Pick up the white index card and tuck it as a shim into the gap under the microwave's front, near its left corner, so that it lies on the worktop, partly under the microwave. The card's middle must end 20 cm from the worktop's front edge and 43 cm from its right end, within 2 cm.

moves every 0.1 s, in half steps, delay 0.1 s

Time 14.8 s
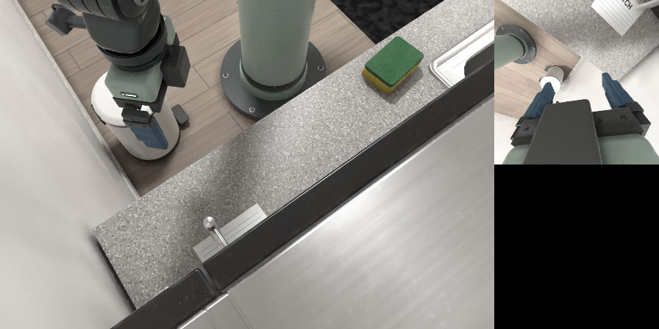C569 R468616315500600500482500402094e475568337

hold
R504504497500508498500
R509508492499520496500
R516514487499534496500
R521520484497548494500
R523524479497558493500
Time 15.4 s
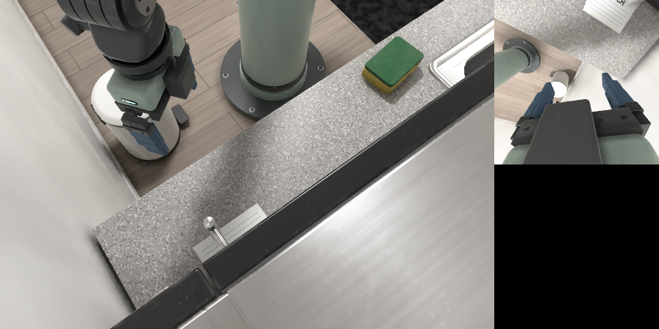C569 R471619312503600498458500409094e476571335

R524528475494564491500
R523532473492570491500
R523532473493570493500
R519532472493570493500
R517534472491570494500
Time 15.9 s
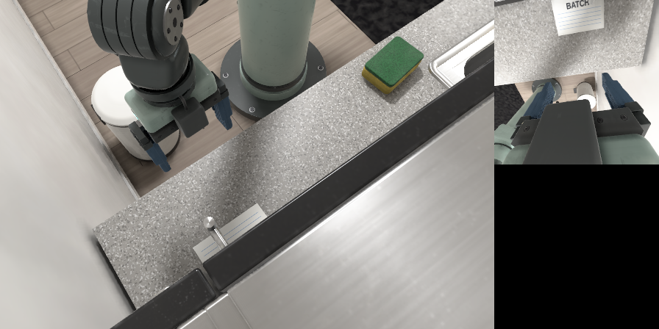C569 R477628305506599489412500452094e480579334

R515534475489568496500
R515534475489568498500
R512534475490568500500
R510536476490568500500
R512536475490568502500
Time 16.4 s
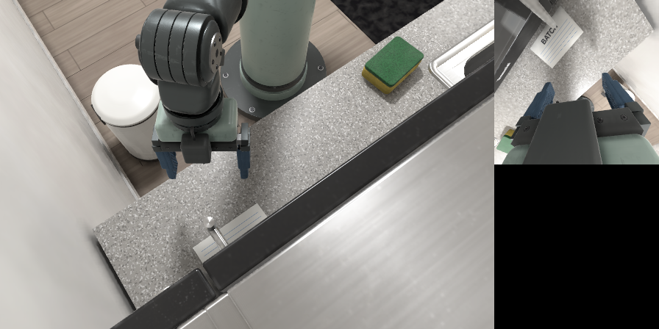C569 R480637298497597478401500515094e488588334

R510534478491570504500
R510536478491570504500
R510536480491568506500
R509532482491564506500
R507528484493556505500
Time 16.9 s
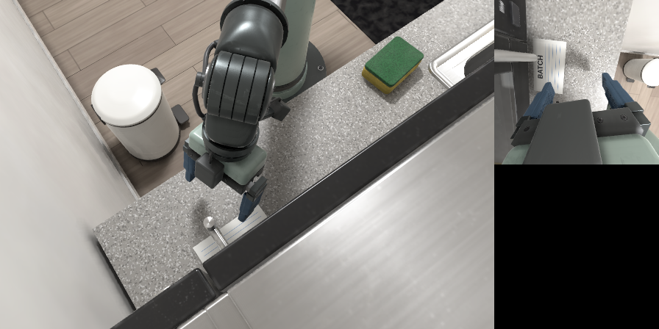C569 R483648292476595478433500574094e500598329

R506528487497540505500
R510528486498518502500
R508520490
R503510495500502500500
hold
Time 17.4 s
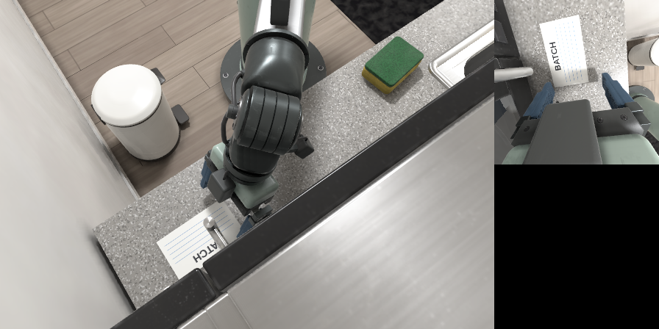C569 R485653289472594481444500583094e505603325

hold
R500500498
R493502487
R489506476
R487508474
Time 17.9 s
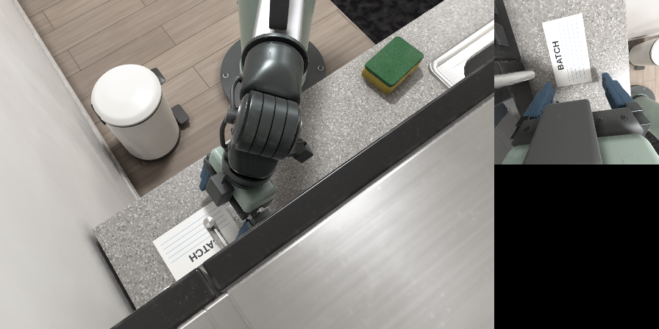C569 R483654286472594481444500583094e503604322

R490506478
R493504487
hold
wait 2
R500502500
R496504499
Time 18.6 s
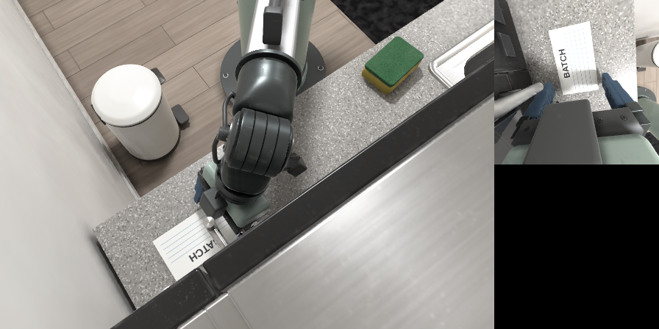C569 R482654284472594481444500583094e502605319

R494506499
R494508499
R494510499
R496508499
R500508500
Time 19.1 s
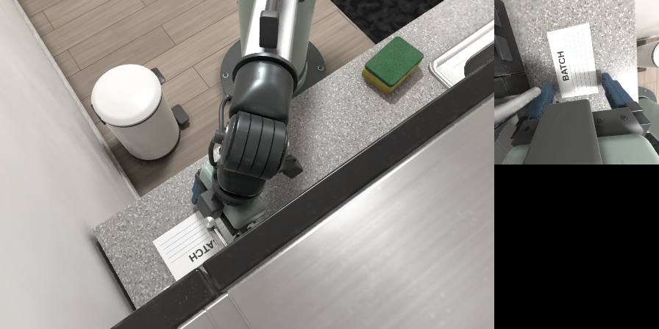C569 R480656283472594481444500583094e501606319

R502508500
R500500500
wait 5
R500500500500500500479
hold
hold
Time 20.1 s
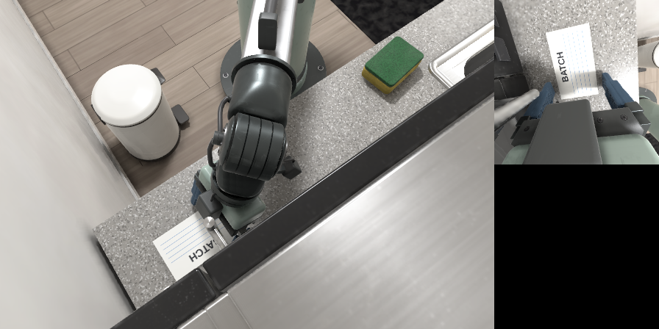C569 R480657283472594481444500583094e501607319

hold
hold
hold
R502498500
R503486504
